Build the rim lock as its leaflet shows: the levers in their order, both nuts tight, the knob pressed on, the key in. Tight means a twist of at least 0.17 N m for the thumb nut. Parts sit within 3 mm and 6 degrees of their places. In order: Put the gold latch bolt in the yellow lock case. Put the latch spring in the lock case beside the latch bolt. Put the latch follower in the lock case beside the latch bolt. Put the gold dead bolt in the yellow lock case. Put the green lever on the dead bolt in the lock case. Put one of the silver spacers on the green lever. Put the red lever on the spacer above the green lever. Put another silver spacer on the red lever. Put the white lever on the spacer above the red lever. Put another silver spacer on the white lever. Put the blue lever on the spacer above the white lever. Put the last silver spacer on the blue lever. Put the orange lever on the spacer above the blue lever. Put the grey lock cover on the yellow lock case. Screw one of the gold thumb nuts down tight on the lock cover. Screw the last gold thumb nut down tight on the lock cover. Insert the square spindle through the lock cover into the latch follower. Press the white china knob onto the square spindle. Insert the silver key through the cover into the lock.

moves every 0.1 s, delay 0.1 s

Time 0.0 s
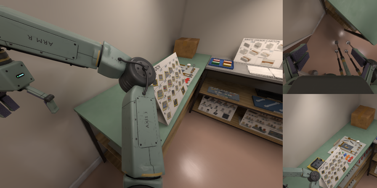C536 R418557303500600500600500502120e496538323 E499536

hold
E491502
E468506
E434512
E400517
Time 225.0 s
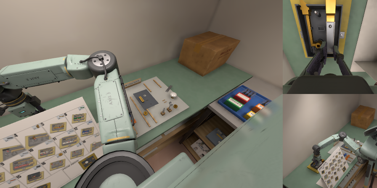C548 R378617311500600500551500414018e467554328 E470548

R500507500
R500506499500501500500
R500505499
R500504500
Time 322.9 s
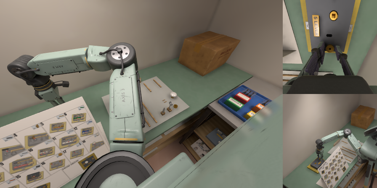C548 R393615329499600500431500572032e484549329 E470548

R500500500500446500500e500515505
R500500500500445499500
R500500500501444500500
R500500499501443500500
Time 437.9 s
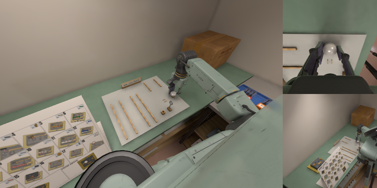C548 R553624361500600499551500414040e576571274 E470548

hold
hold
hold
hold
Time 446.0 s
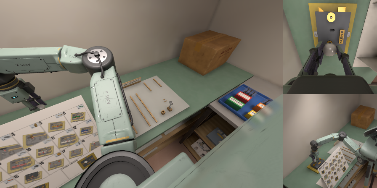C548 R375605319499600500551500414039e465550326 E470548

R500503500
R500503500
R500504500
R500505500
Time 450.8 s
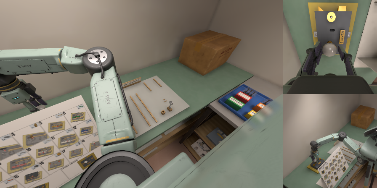C548 R374606319499600500551500414056e465550326 E470548

hold
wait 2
R500497500
R500493500
R500487500
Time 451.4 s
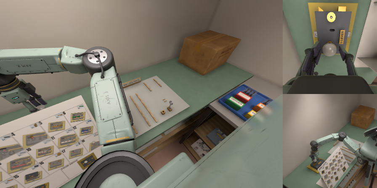C548 R375604319499600500551500414056e465549325 E470548

R501482500
R506479503
R513480508
R522482513
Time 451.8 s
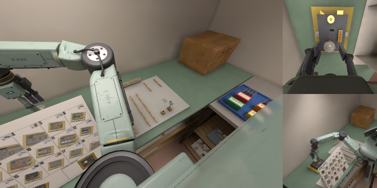C548 R377596321499600500551500414056e467546325 E470548

R528484517
R534485519500501500500e533489505
R538488520500503499500
R542491520500508499500
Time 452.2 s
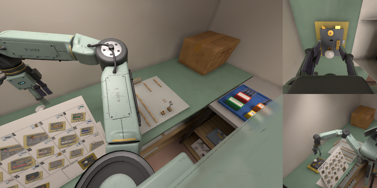C548 R390592328499600500550501413056e480544327 E470548

R545496520499512499500
R548497521499515500500
R549499521500516500500
R550500521500517500500
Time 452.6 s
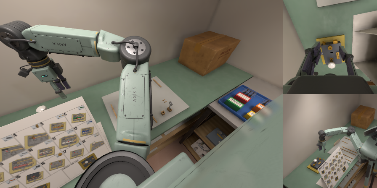C548 R410590337499600500532500405056e499542326 E470548

R550500521499517499500
R551500521499518499500
R550500521500517499500
R550500521500517499500
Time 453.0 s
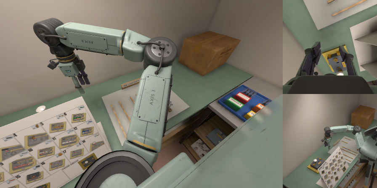C548 R431590345499600500507500400056e518542322 E470548

R549500519500517499500
R550501519500517500500
R550501517500517500497
R552502512499517499500
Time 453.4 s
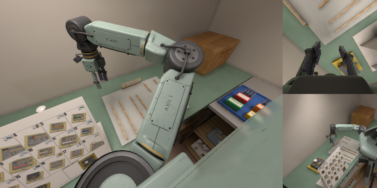C548 R451591353499600500483500401056e533542315 E470548

R552502504499516499490
R551503495500515500495
R553503489500516500495
R552504487500515499500
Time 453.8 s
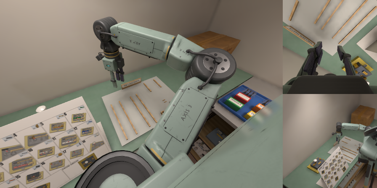C548 R473592352499600500461500408048e549543303 E470548

R552505487500515499492
R553505488499515499500
R552504488499515500495
R551504487499515500500
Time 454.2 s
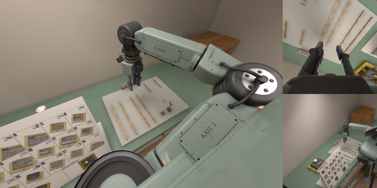C548 R495594347499600500442500419037e562545288 E470548

R552505487500515499494
R553505487500516499500
R553505487500515500495
R553505487499515500500
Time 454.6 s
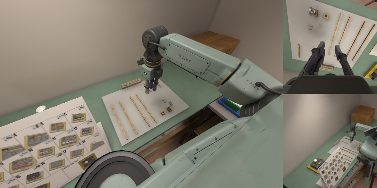C548 R517596341499600501425500434028e572547270 E470548

R551505488499514499497
R544509489500512499500
R537513491500509499500
R526517493500505499500
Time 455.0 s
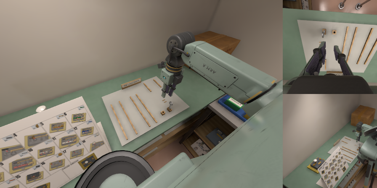C548 R535599337499600501415500448025e576551257 E470548

R518519495
R511516497500501500500
R507511498
R503505500
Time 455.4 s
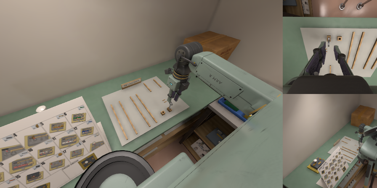C548 R541606335499600500414499450025e578555253 E470548

hold
R500500500
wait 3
R500502500
R500504500499500500503
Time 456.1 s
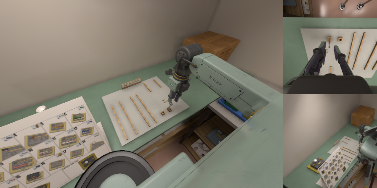C548 R541606335499600500414500450025e578555253 E470548

R500507501
R500510501500500499495
R500513501500500499500
R500514500500500500490
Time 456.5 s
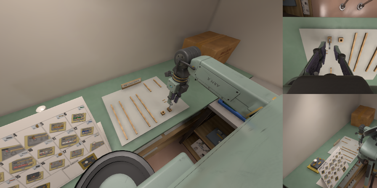C548 R541610336500600500414500450025e578556253 E470548

R500514500
R500513500500500500491
R500510500
R500507500
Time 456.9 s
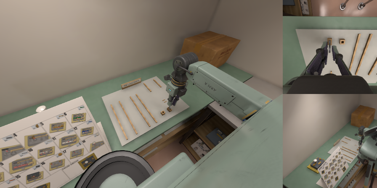C548 R541616336500600499414500450013e579559254 E470548

hold
hold
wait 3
R501500500500500500496
R501499500
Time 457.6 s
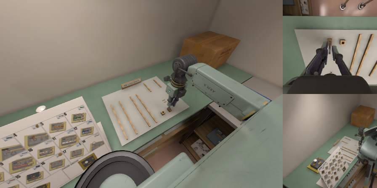C548 R541616336500600499414500450013e579559254 E470548

hold
hold
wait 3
R500500500500500500492
hold
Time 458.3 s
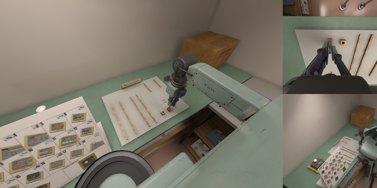C548 R542616336500600499414500450008e579559254 E470548

hold
hold
hold
hold
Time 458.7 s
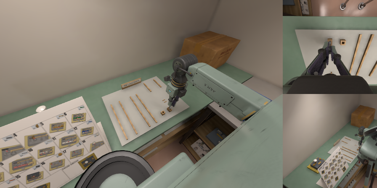C548 R542616336500600499414500450005e579559254 E470548

hold
hold
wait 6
R500499500
R500497500
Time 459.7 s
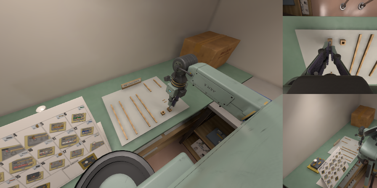C548 R542616335500600499414500450005e579559254 E470548

R500494500
R500492500
R500491500
R500490501
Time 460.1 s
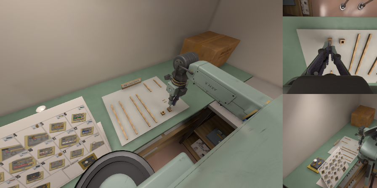C548 R542613335500600499414500450005e578558253 E470548

R500490501
R500490500
R500491499
R500492499
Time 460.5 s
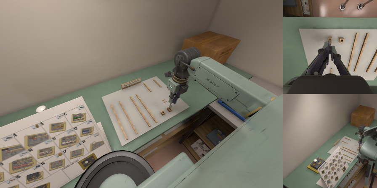C548 R542609336500600500414500450005e578556253 E470548

R500494500
R500496501
R500498501
R500499500
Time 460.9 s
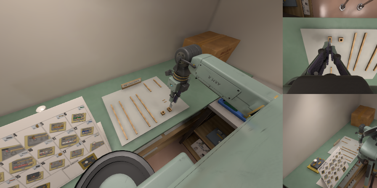C548 R542607336500600499414500450005e578555254 E470548

hold
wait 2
R496497501
R492494502
R485489504
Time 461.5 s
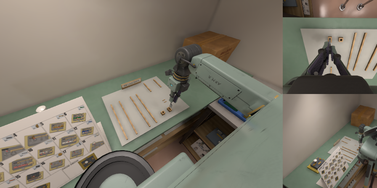C548 R541606336500600500414500450005e577554254 E470548

R478485506
R471484507
R464485509
R458489510
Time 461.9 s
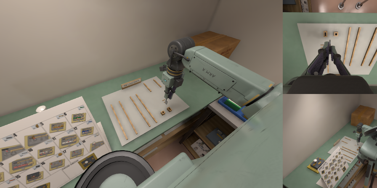C548 R531601338500600499414500450005e574549262 E470548

R453491511
R451493512
R450494512
R450495512e482502542
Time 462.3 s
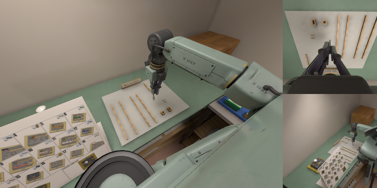C548 R511597343501600499414500450005e568544276 E470548

R448495512
R449494513e476499541
R450493513
R449493512
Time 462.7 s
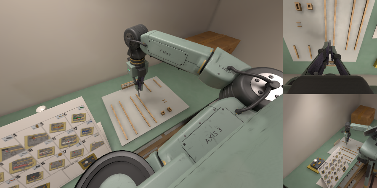C548 R490595348500600499414500450005e558543294 E470548

R450494512e469505539
R450493512
R450494511
R450495507
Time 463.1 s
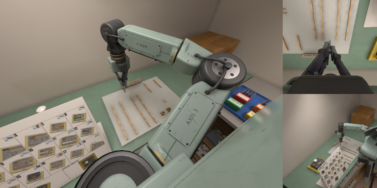C548 R469592353500600499414500450005e543543308 E470548

R451496501e464497523
R452498493
R451500486
R450501481e466508521
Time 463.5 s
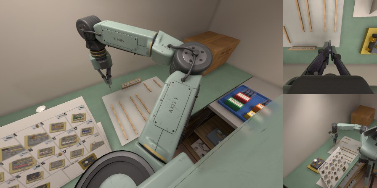C548 R449591352500600499414500450005e528541317 E470548

R451502480
R452503480
R452502479
R452501479
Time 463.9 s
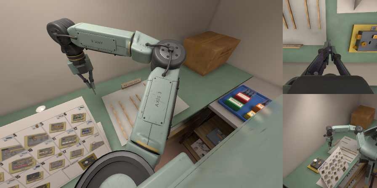C548 R429592344501600499414500450005e513542324 E470548

R452501479
R452501479500499501500e457500507
R453500479
R453501480
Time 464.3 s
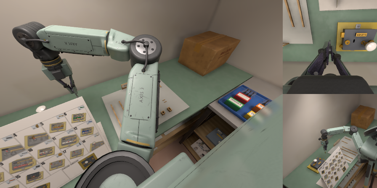C548 R409592335500600499414500449005e495542326 E470548

R453502480
R460505482
R468508485
R478512490
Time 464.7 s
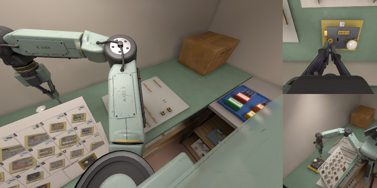C548 R391593328500600499414500449005e480542326 E470548

R485514493
R493515496500500500500
R497514498
R498511499
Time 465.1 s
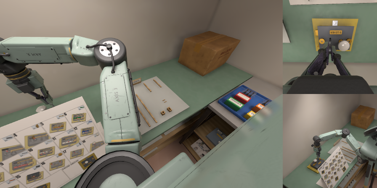C548 R386599325500600499414500449005e475544326 E470548

R499507500
hold
hold
hold
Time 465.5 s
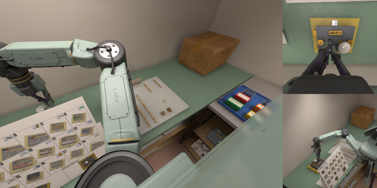C548 R385602325500600499414500449005e475545326 E470548

R500500500
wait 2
R501501500
hold
R501502500
R500503500
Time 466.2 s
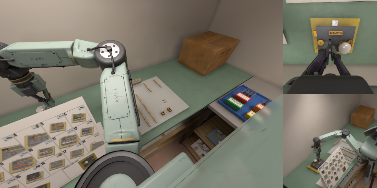C548 R385602325500600499414500449005e476545327 E470548

R501504500
R501504500
R500503500
R500503500
